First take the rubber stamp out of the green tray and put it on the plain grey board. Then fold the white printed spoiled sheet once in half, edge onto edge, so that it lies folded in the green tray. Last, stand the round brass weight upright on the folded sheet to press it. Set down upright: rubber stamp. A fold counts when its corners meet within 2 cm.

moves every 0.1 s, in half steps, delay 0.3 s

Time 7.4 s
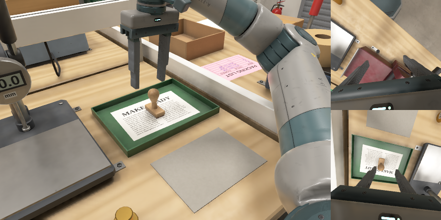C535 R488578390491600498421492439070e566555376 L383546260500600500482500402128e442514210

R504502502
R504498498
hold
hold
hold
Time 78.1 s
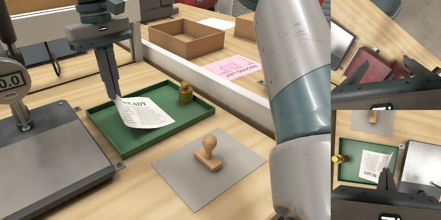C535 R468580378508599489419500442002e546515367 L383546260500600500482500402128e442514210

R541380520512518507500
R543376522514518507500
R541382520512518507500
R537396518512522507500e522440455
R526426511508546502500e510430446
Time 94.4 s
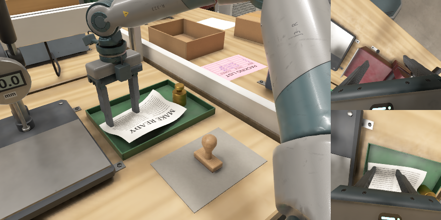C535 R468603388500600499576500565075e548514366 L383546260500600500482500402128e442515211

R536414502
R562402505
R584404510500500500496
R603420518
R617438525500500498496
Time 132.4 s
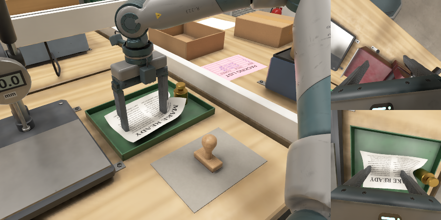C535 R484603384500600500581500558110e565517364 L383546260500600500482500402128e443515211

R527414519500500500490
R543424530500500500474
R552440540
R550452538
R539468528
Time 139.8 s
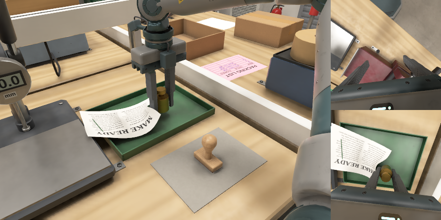C535 R496597389500600500581501558041e576517361 L383546261500600500482500402128e442514210

R557502569
R546512554
R532520537
R519522519
R510520508502500498510
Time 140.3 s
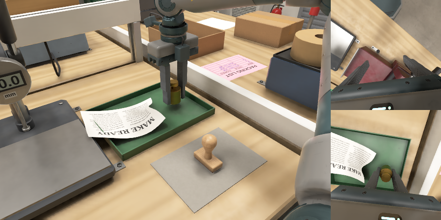C535 R505598401499600499581501558041e580518360 L383546261500600500482500402128e442514210

R506510500502500500508
hold
R502502498500500500500
hold
hold
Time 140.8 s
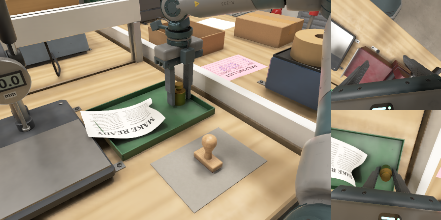C535 R508602405500600500581500558049e580520361 L383546260500600500482500402128e442514210

hold
hold
R502474496
R502448496
R502410498e496482492
R496386494500502500496
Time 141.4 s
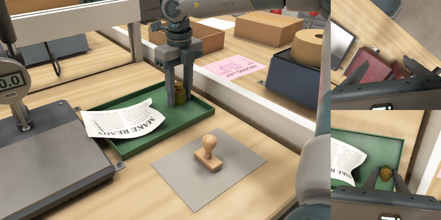C535 R508602405500600500581500558049e580520361 L383546261500600500482500402128e442514210

R471390479500506500500
R440414457500512500496
R407448436500518500500
R385476421500522500496
R376494415500526500500
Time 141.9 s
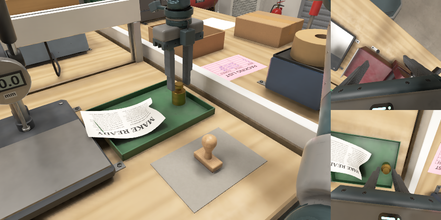C535 R506586404500600500582500557040e578515359 L383546260500600500482500402128e442514211

R374506412500526500500
R385534419500524502500
R401566430498520502500
R430594449498514504500
R455604466498510504497
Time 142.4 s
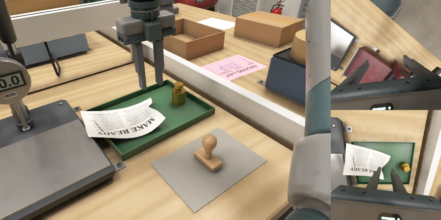C535 R487582391501600500589499545036e566509360 L383546261500600500482500402128e442515211

R479588483500506504497
R492566490
R498542494
R502528498
R512516505500492500500
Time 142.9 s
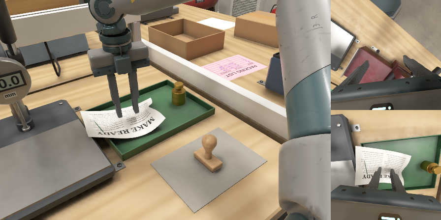C535 R473597382500600500593500536033e554511363 L383546261500600499482500402128e443514211

R522508511500486500500
R531502515500480500500
R537500518500478500500
R539500518500476500500
R539500518500476500500
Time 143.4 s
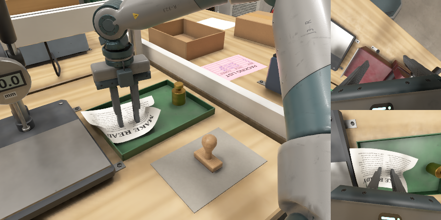C535 R473603382500600500592500538033e555514365 L383546260500600500482500402128e442514211

R539500518500476500500
R537498518500476500500
R527486513
R518468507
R508440502
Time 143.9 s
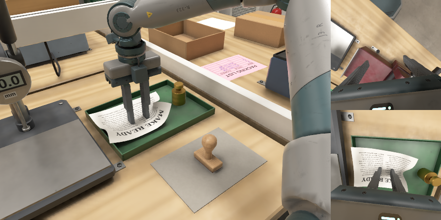C535 R480603386499600500586501552033e561516365 L383546260500600500482500402128e442514211

R508416500502498498504
R518404509
R533404519500500500506
R555420534
R570438545500500500504
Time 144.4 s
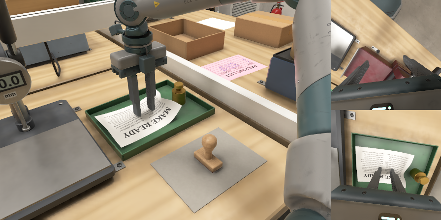C535 R484597388499600500582501558038e565514363 L383546261500600500482500402128e442515211

R572456545
R564470539
R543480524
R525490513
hold
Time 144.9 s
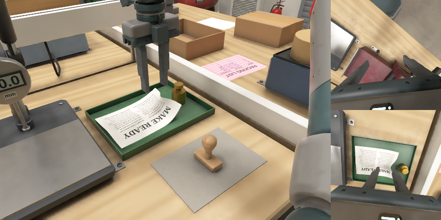C535 R493582394499600500581501558048e571511359 L383546261500600500482500402128e442514211

hold
R502496498
hold
R504496500
R520500509
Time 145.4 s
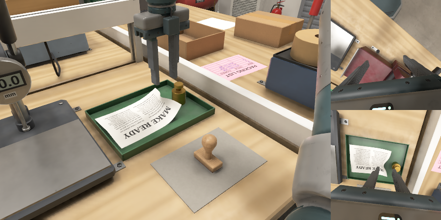C535 R498580398500600500581500558048e574511358 L383546261500600500482500402128e442515211

R537504522
R555514534
R560526541
R549544532
R531562519
R514566507
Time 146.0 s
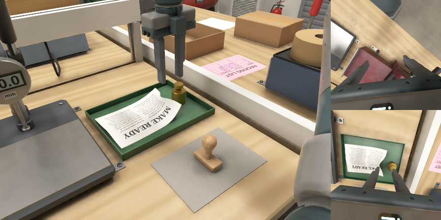C535 R503582402500600500581500558048e576512358 L383546261500600500482500402128e442514211

R506562500
R502556498
R502552498
R502550498
R502544498
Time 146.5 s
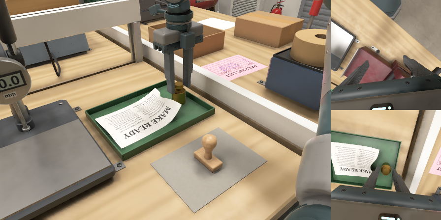C535 R508593405500600500581500558048e580516359 L383546261500600500482500402128e442515211

R502530498
hold
hold
hold
hold
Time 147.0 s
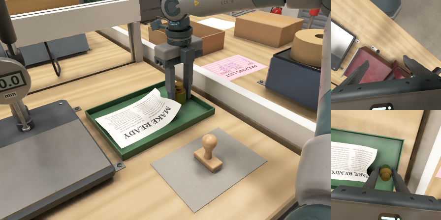C535 R508602405500600500581500558048e580519360 L383546261500600500482500402128e442515211

R500498498500500500478
hold
hold
hold
R498496496
R490492492
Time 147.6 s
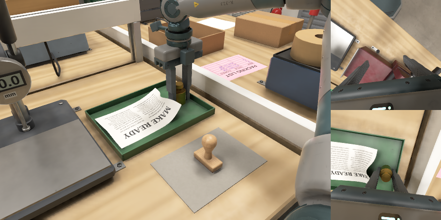C535 R508602405500600500581500558041e580519360 L383546261500600500482500402128e442515211

R483490487
R477488483
R475488481
R477486479
R477486477
R481480477
R481476477
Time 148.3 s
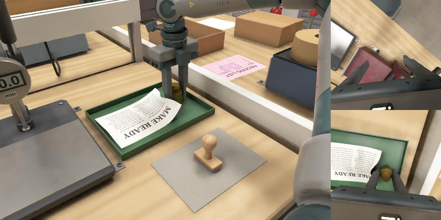C535 R504602403500600500581500558041e577519361 L383546261500600500482500402128e442514211

R481476477
R481478477
R479482477
R479484477e488508509
R477484477e486508509
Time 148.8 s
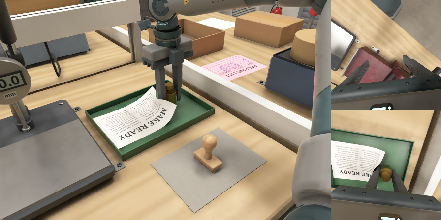C535 R501599399500600500581500558041e576518361 L383546261500600500482500402128e442514211

R477486477
R477486479
R481488481
hold
hold
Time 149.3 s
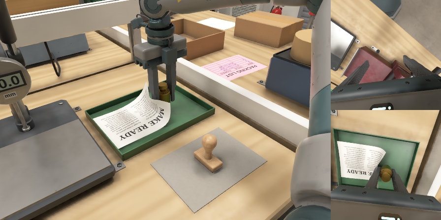C535 R496597396500600500581500558041e574518362 L383546261500600500482500402128e442515211

hold
hold
hold
R498494496493500512500
R494494494485500521500
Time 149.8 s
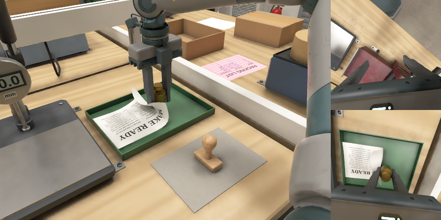C535 R494596394500600500581500558041e573518362 L383546261500600500482500402128e443515211

R492494492481500529500
R492494492479500531500
R492494490479500531500
R490492490477500533500
R490492490474500535500
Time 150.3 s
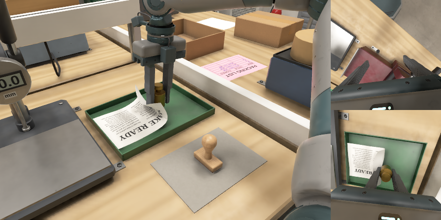C535 R493596393490599493581513558041e576521363 L383546261500600500482500402128e443515211

R490490490476500535500
R494492494483500525500
hold
R500494496496500506500
hold
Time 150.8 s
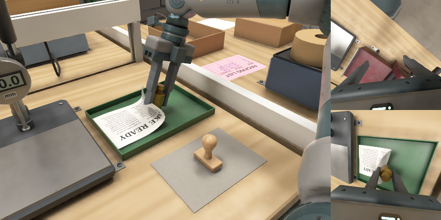C535 R490596391467591476574541553041e586530363 L383546261500600500482500402128e442515211

R500494498
hold
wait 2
R500492496491500512500
R498488494483500523500
R496486492476500535500
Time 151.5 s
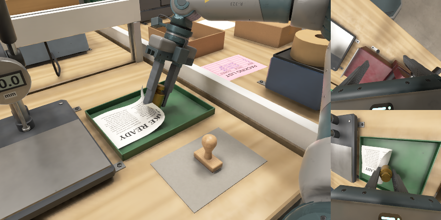C535 R490596391464590474573544552041e586531363 L383546261500600500482500402128e442515211

R494486492474500541500
R494486492474500539500
R494486492474500537500
R494484494474500535500
R494484494477500533500
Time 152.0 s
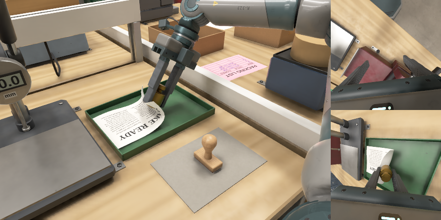C535 R489595391452581466566559547041e590537363 L383546261500600500482500402128e443515211

R496486494483500523500
hold
R500492496
hold
R502496498500500502500
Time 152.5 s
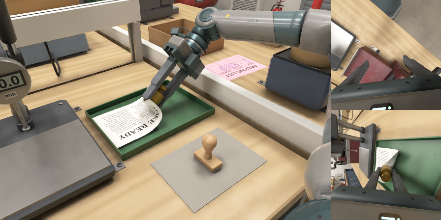C535 R488593390436561454550579535041e594545363 L383546261500600500482500402128e442515211

R502496498
hold
hold
R498492496500500502500
R492488494498500504500
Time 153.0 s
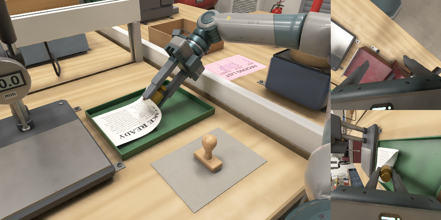C535 R488593390434559453548581534041e594546363 L383546261500600500482500402128e442515211

R488486493496500506500
R488486493
hold
R496490496
R500492496500500502500
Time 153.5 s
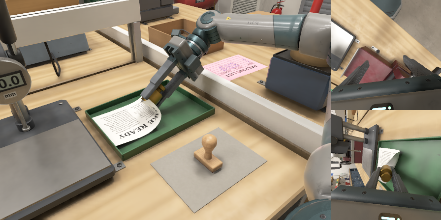C535 R486592389433557452546582533041e594547363 L383546261500600500482500402128e442515211

hold
hold
hold
R508492502508500490500
R514488507517500477500
R518484511523500467500
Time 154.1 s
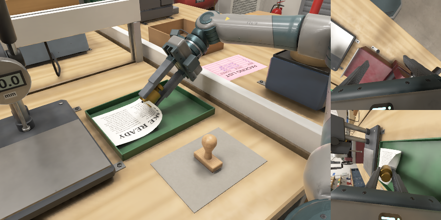C535 R485592389433556452545583532041e594547363 L383546261500600500482500402128e442515211

R521482513526500463500
R523482515528500461500
R527484517528502461500e474454501
R529484517530500461500e472452499
R531484519530500461500e470452499 Le498496496
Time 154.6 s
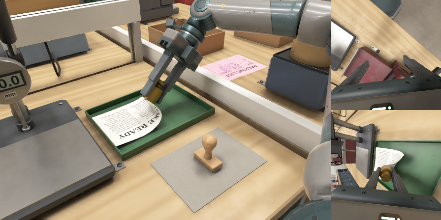C535 R488590391443572459558570542041e592541363 L383546261500600500482500402128e442515211

R535486522530500461500
R537488526528500461500
R543492528528500461500
R547496530528500461500
R549502532528500461500
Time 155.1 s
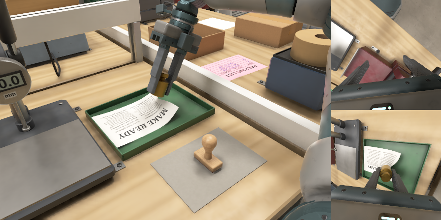C535 R494588395465590475574543553041e587531362 L383546261500600499482499402128e442514211

R549506532528500463500
R545514530523500467500
R539520524519500475500
R527516515513500483500
hold
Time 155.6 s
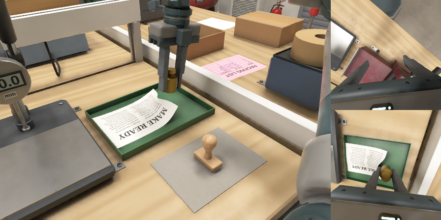C535 R502589401490599492581512558041e582521361 L383546261500600500482500402128e442514210

hold
R504494498
hold
hold
R498504496
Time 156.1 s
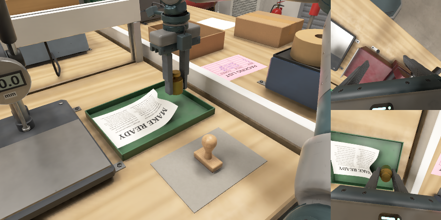C535 R506593404500600499581500558041e579517360 L383546261500600500482500402128e442514210

R496512494
R492522492
R492524490
R492524490
R490524490
R489520487
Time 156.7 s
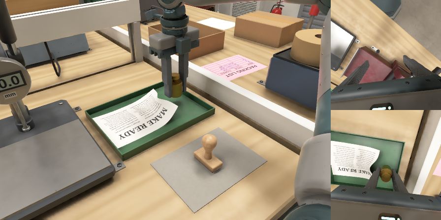C535 R505595404500600499581500558041e579518360 L383546261500600500482500402128e442514210

R485516485
R479508481
R477500479
R477492479
R477486479
